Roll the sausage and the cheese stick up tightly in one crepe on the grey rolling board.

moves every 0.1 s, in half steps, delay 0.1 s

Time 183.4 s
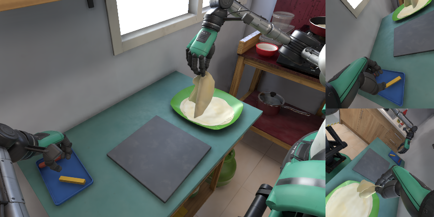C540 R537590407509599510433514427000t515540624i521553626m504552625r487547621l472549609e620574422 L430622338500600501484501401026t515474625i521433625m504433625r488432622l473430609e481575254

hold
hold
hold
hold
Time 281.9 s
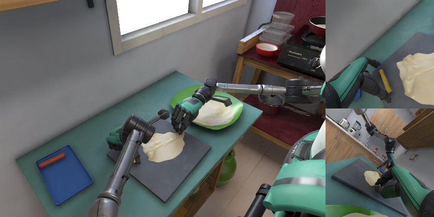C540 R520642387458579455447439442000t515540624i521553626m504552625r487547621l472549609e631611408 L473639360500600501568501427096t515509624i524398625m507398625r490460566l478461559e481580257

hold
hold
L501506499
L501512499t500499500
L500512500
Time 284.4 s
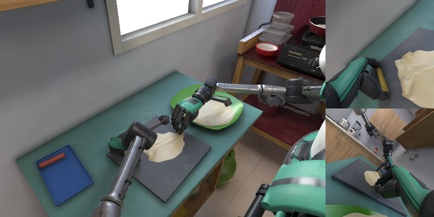C540 R520642387458579455447438442000t515540624i521553626m504552625r487547621l472549609e631612408 L473644360499600502569502428078t515501624i524408625m506408625r490460565l479461559e481582258

L501476501t500491501i500505500m500504500r500500497
L504470504t500492501l500500498
L511470506500498500500r500500497l500499498
L526476511
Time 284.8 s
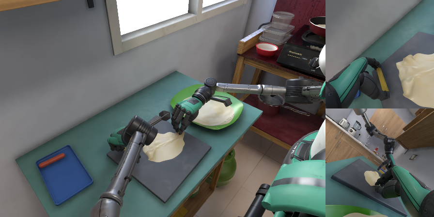C540 R520642387458579455447438442000t515540624i521553626m504552625r487547621l472549609e631612408 L473640361499600502569502428077t515500624i524408625m506407625r491460561l479461556e481581258

L543482518500498500500r499499498l500499498
L555486523500498500500
L562490528500498500500e497500542
L565496528500498500500r500499499l500499499
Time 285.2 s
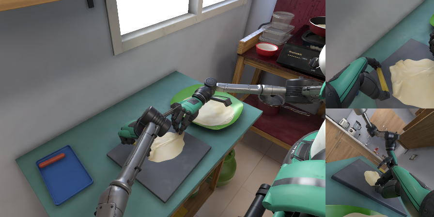C540 R520642387458579455447439442000t515540624i521553626m504552625r487547621l472549609e631612408 L481636364499600502571502429077t515500624i524408625m506408625r490459559l478459553e480581262

L562498528500496500500
L562504528
L561504529500498500500
L558508529500498500500e508508557
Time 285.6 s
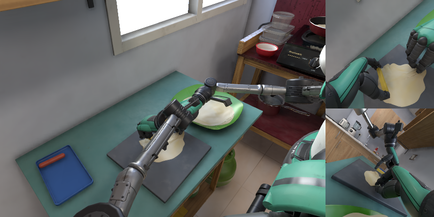C540 R520642387458579455447439442000t515540624i521553626m504552625r487547621l472549609e631611408 L497636371499600502572502431077t515500624i524408625m506408625r490458558l478458552e481583273

L552512529499496499500
L540514524
L525514516
L512520508
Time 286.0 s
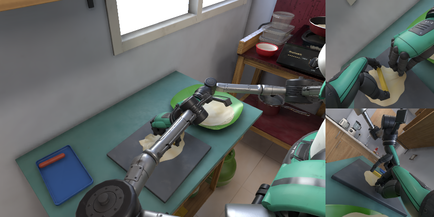C540 R520642387458579455447438442000t515540624i521553626m504552625r487547621l472549609e631612409 L507638376499600501574501432077t515500624i524408625m506408625r490458558l478458552e483585284

L505522503
L501514501501500501500
hold
hold
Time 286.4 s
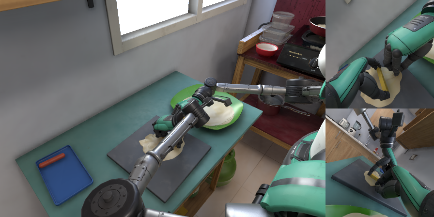C540 R520642387458579455447439442000t515540624i521553626m504552625r487547621l472549609e631612409 L508642377499600502574502432077t515500624i524408625m506408625r490458558l478458552e484587285

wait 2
L500502500
L500504500
L501506501
L501506501
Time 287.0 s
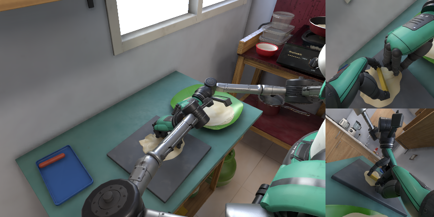C540 R520642387458579455447438442000t515540624i521553626m504552625r487547621l472549609e631612409 L508642377499600502574502432077t515500624i524408625m506408625r490458558l478458552e484588285

hold
Lt501491501i499505501r500499499
hold
hold
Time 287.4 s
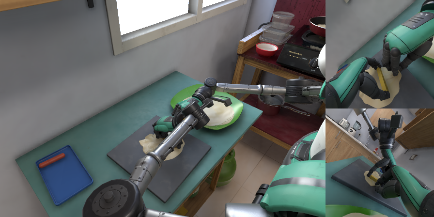C540 R520642387458579455447438442000t515540624i521553626m504552625r487547621l472549609e631612409 L508643377499600502574502432077t515500624i524408625m506407625r490458558l478458552e484588286

Lt501494500i499504500m500503500
Lt500498500i500501500m500501500
Lt499500500i500499500m500499500
Lt500501500i500498500m500498500
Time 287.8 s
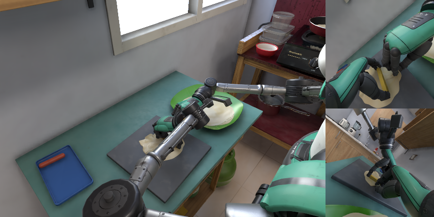C540 R520642387458579455447438442000t515540624i521553626m504552625r487547621l472549609e631612409 L508643377499600502574502432078t516501624i524408626m506407625r490458557l478458552e484588286

Lt500502500i500498500m500498500
Lt500502500i500498500m500497500
Lt500505500i500494500m500494500r500501501l500501501
Li500494500m500494500r500502503l500502504
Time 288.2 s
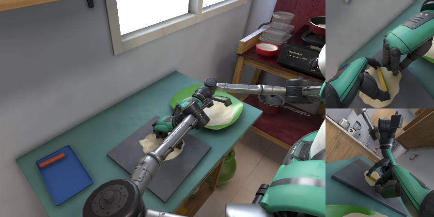C540 R520642387458579455447438442000t515540624i521553626m504552625r487547621l472549609e631612409 L508643377499600502574502432084t515504624i524405626m506404626r490458557l478458552e484588286

Lr500503504l500500503
Lr500501506l500500503
hold
Lr500499503l500500502
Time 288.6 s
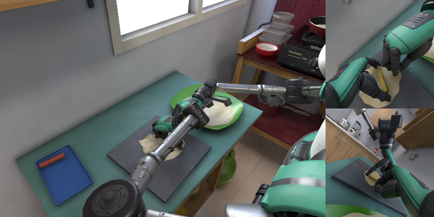C540 R520642387458579455447438442000t515540624i521553626m504552625r487547621l472549609e631612409 L508643377499600502574502432093t515507624i524399626m506399626r490460563l478459556e484588286

Lr500500502
hold
Lr500500501l501502502
L500496500
L500484500l501501501
L500470500
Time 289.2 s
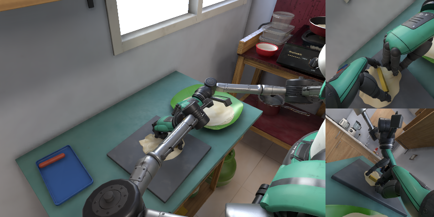C540 R520642387458579455447438442000t515540624i521553626m504552625r487547621l472549609e631612409 L508643377499600502574502432093t515507624i524399626m506399626r490460566l479461559e484588286

L500460497e496478501
L496456493t500498500i500502500m500502500
L486460491t500495501i500501500m500501500
L477470489500502500500t500493501i500502500m500503500r500500497l500500498
